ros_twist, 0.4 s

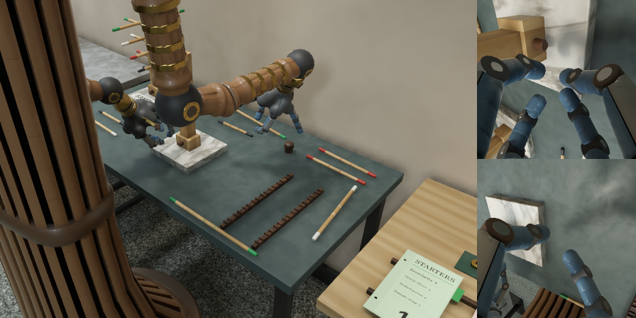R 548 -232 930, 8 49 -87, -80 -48 -35, 30, tips 0 -25 179, 146 0 158, 0 25 179, -144 0 160. L 389 68 857, 57 -10 -82, -70 -58 -42, 32, tips 0 19 179, 32 0 179, 0 -33 179, -18 0 179. Camera -573 -857 1657, 70 44 -56, 53 -84 1

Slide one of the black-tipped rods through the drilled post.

right_twist: {linear: {x: 0.000, y: 0.000, z: 0.000}, angular: {x: 0.00, y: 0.00, z: 0.00}}
right_gripper: {position: 0.030}
right_thumb: {thumb_x: 0.000, thumb_y: 0.000, thumb_z: 0.000}
right_index: {index_x: 0.000, index_y: 0.000, index_z: 0.000}
right_middle: {middle_x: 0.000, middle_y: 0.000, middle_z: 0.000}
right_ring: {ring_x: 0.000, ring_y: 0.000, ring_z: 0.000}
left_twist: {linear: {x: 0.012, y: 0.152, z: 0.017}, angular: {x: 0.23, y: 0.11, z: -0.34}}
left_gripper: {position: 0.040}
left_thumb: {thumb_x: 0.000, thumb_y: 0.029, thumb_z: 0.000}
left_index: {index_x: -0.005, index_y: 0.000, index_z: 0.000}
left_middle: {middle_x: 0.000, middle_y: 0.011, middle_z: 0.000}
left_ring: {ring_x: -0.031, ring_y: 0.001, ring_z: -0.001}
